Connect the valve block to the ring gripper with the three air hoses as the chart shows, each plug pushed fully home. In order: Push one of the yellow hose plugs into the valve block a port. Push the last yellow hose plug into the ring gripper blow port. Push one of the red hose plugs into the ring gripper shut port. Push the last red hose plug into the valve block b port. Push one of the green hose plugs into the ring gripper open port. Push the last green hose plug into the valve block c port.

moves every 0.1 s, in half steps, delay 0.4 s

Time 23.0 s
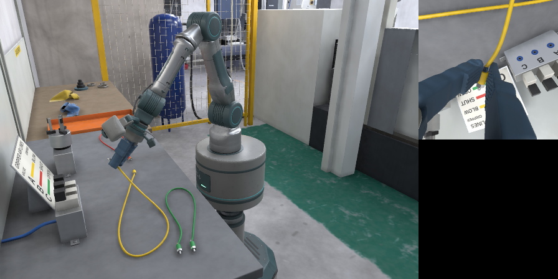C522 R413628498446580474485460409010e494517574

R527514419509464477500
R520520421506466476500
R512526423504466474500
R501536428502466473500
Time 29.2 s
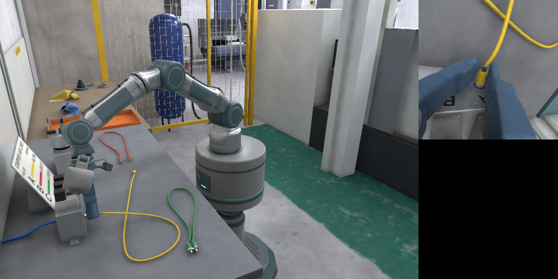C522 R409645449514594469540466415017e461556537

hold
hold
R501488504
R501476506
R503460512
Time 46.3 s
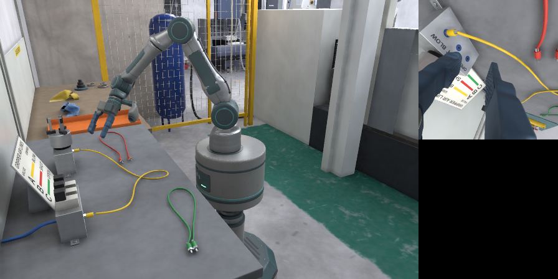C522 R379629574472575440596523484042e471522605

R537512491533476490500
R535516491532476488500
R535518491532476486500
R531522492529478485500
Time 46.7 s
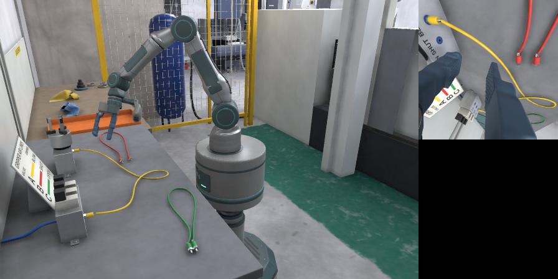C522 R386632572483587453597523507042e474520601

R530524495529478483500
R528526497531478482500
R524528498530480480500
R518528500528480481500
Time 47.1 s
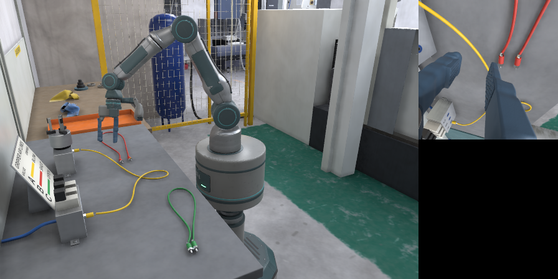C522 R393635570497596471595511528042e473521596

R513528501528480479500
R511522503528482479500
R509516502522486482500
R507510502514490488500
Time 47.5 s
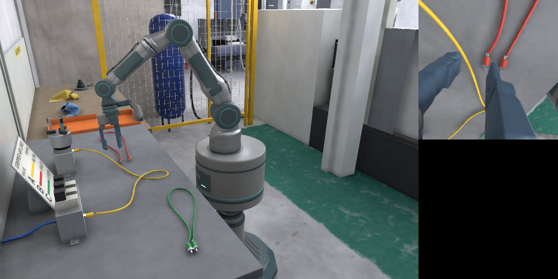C522 R398641569512599492590492542042e467524590

R505504503507496494500
hold
hold
R500512502500500500477
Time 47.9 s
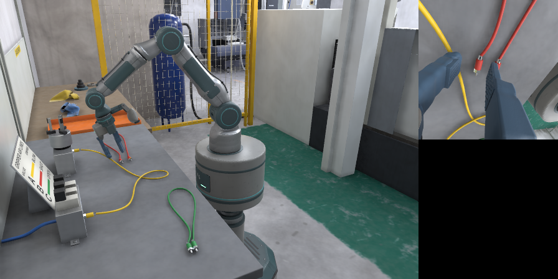C522 R400646569526596513582471549042e458531583

R500526502
R500534502
R502532501498500500500
R504528501
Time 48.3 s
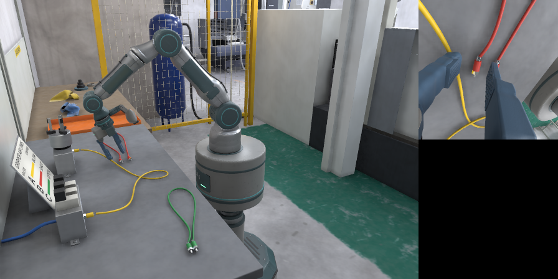C522 R400647570528595516580467550042e457532582

R504522501
R502514500
R502508501
R504508501500500500482
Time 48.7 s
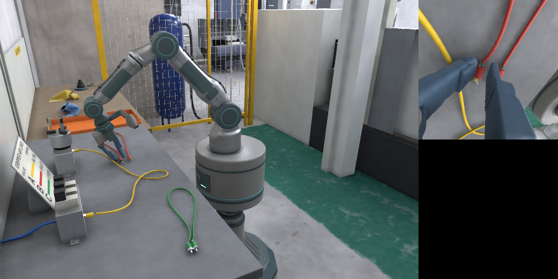C522 R400653570529594516580467550019e454535581

hold
R504506501501500498500
hold
R504504501
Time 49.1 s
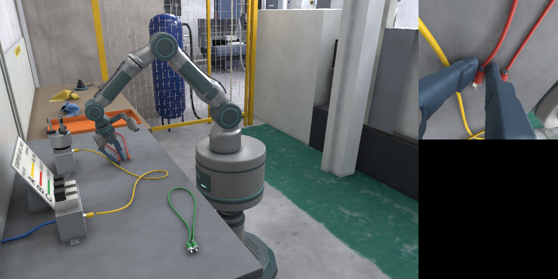C522 R400656570528595515580468550018e453536581

hold
hold
hold
R502498501500502508500
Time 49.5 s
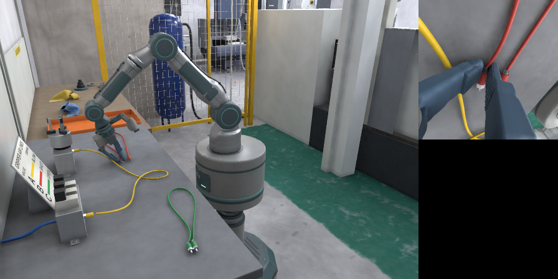C522 R400656570528595516580468550010e452536581

R500492502502506516500
R499478502507508527500
R496466501508510533500
R494460501507512537500
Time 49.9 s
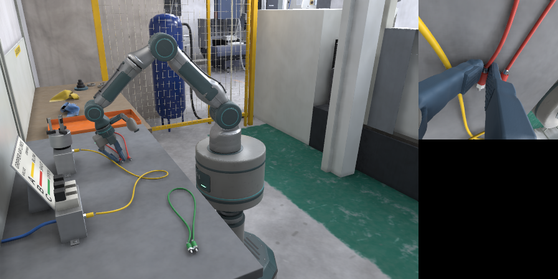C522 R400656570528595516580467550010e452536581

R492460502505514538500
R492458500505514538500
R492458500505514538500
R490458500505514538500
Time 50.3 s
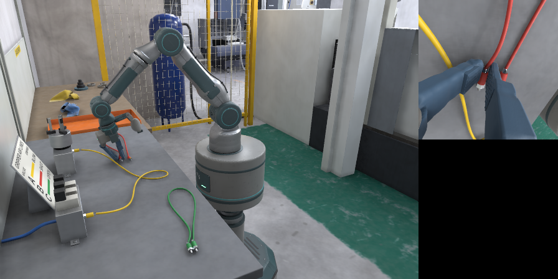C522 R399653570513597518587480545010e460530582

R488460501503514538500
R486460501501516537500
R484460502501516537500
R480460501498518535500
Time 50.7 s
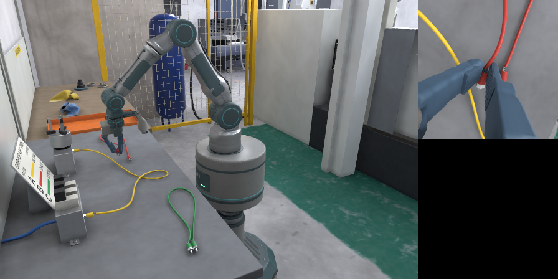C522 R397645570489597522594503535010e473523583

R475464500496518536500
R469468501495518536500
R467474502494520534500
R465482500490522533500
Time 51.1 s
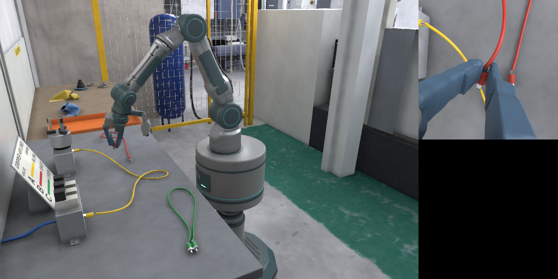C522 R394637570467591525593527525010e482518585

R461490499487522532500
R461500499485524530500
R462506497484526527500
R466510496481528521500
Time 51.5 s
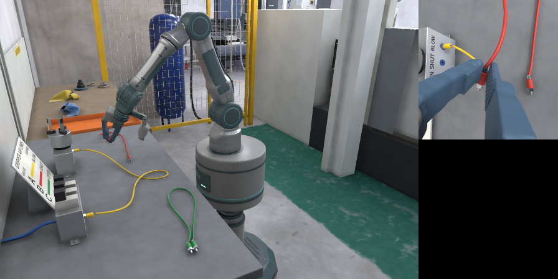C522 R388631570449582528586549512010e485517585

R470512495477528516500
R472516495476530512500
R472518495478532510500
R474522494481534505500
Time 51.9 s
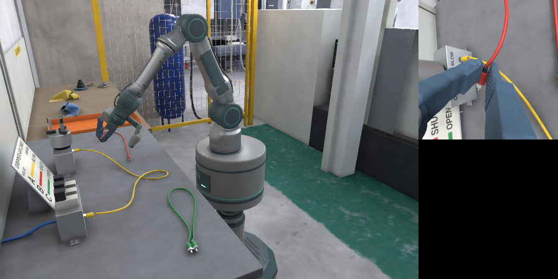C522 R380631570439573530575566492010e481519582

R476522494482534502500
R480524493485536499500
R480524493487536497500
R482526492490538494500
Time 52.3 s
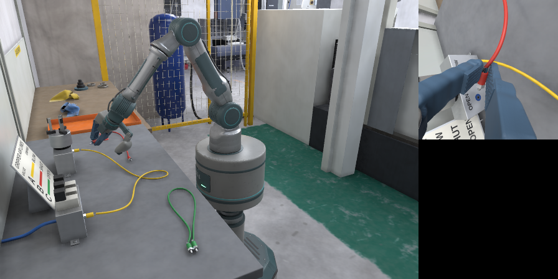C522 R374635569439572532564569466010e474523579

R482526494494538491500
R486524493498538490500
R490520494500536490500
R495514497500528492500
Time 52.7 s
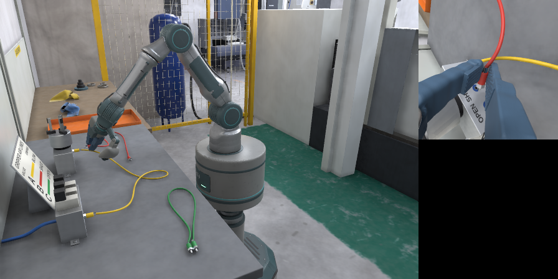C522 R368640567448576538552564444010e466528575

R498508499501520496500
R500502500501510498500
hold
hold
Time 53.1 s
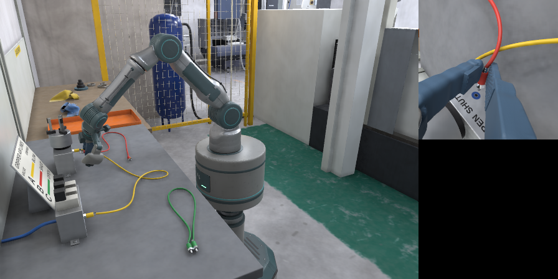C522 R365645566465580548539559429010e456537569

R500496502
hold
hold
hold
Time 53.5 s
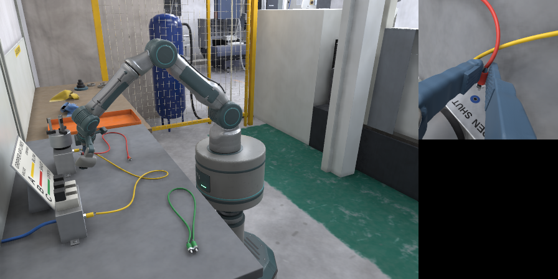C522 R364647566472581551534559426010e453541568

R500496502
hold
hold
R502498501
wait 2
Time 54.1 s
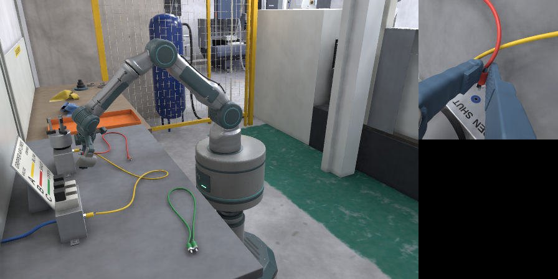C522 R364647566472581551534559427010e452541568

R495496495
R487494491501502498500
R483496490
R483498490
R484498492
R486496493
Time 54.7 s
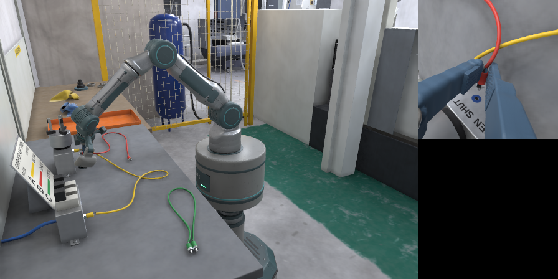C522 R363646565472581551534559426010e452541568

R486498495
R484498494
R482498492
R479498491
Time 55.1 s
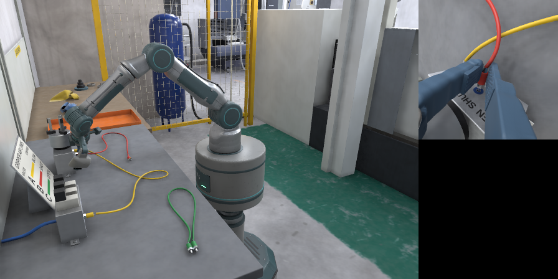C522 R360646563473581552534559427010e450544566

hold
hold
hold
R496498501
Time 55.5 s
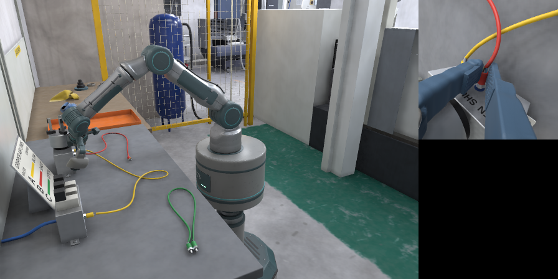C522 R358646563474581553534559427010e448546565

R503496503
R505496505
hold
hold
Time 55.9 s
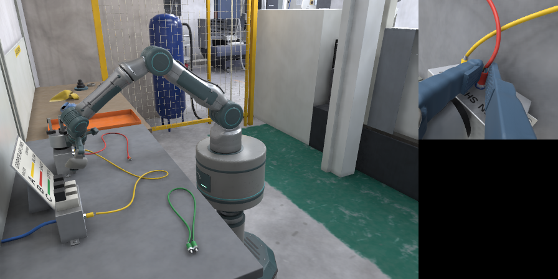C522 R358646562474581553534559427010e447547565

R500496502
R498496500500500500510
R498496500500500500507
hold
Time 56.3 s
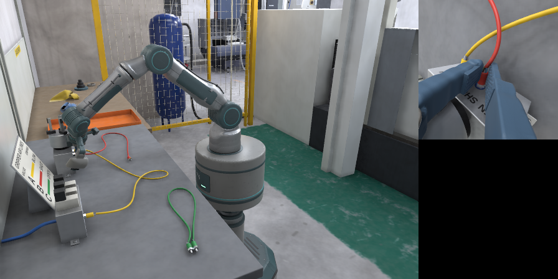C522 R358646562473581552534559427010e448546566

hold
hold
R502498501
R504500499
hold
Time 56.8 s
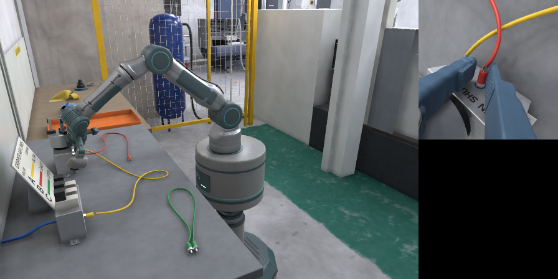C522 R357646562473581552535559427017e448546565

hold
hold
hold
hold
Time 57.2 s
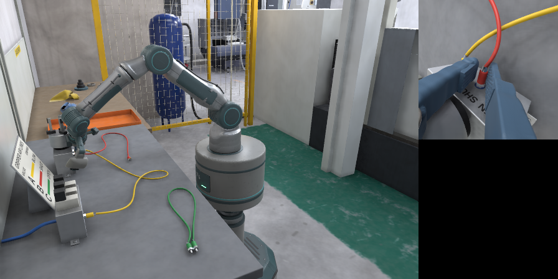C522 R357646562473581552534559427017e448546565

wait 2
R507492494
R512484489
R515474484
R517470484
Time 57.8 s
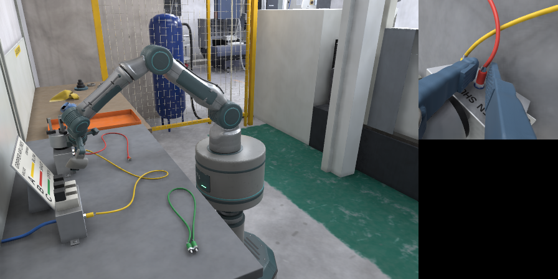C522 R358647562473581552534559427017e448546565

R519468483499492504500
R519468485498484507500
R519464487497474511500
R518464489497466511500
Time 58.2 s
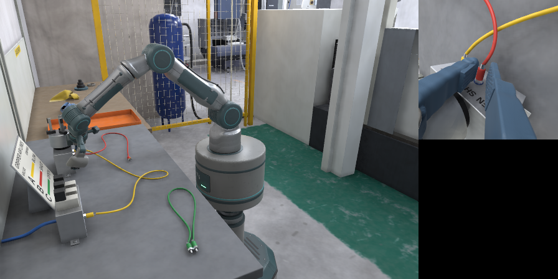C522 R359643560473581552534559427017e450545565

R520466491499460513500
R524468496503460512500
R527472502507462511500
R530476505508462508525
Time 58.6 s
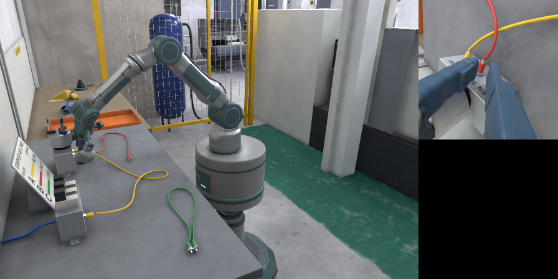C522 R363637557462580547540560431017e457538566

R531480509512462505500
R534484512517464502500
R535488516520466497500
R535492518523468494500
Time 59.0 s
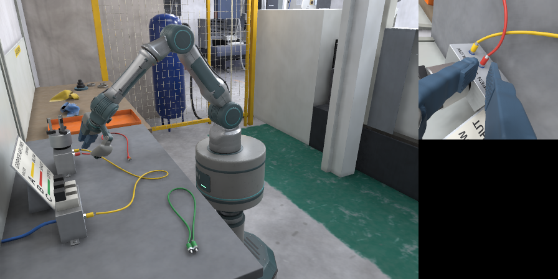C522 R368631556444575536553565446017e468528571

R536494520524470490500
R538496520524472488500
R538498520522472482500
R538500521521474476500
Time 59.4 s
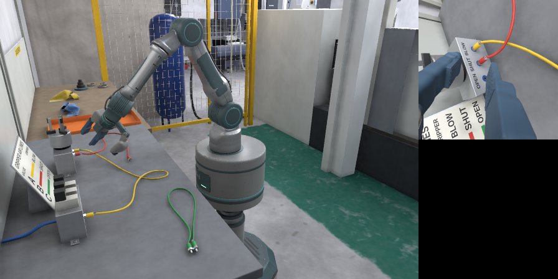C522 R374629558436571529564571470042e477522576

R536500522518478473500
R538504521515480470500
R540504521512480466500
R540506521510480465500
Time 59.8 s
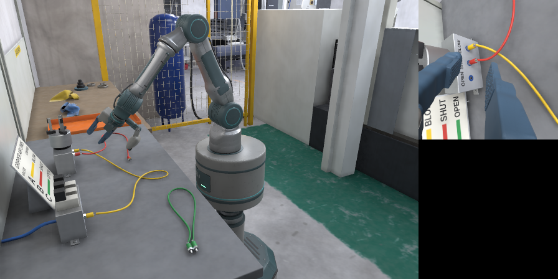C522 R382629562437573527575566496042e483519580

R540506521507480463500
R540510521507482463500
R538512520505482462500
R538516520503484462500
